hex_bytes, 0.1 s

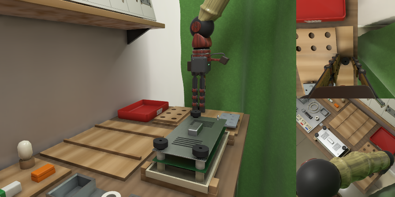R 190 206 764, 1 100 0, 47 0 88, 38. Camera 1056, -1 22 97, 100 3 0

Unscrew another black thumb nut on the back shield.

80A8017B2800800800B55
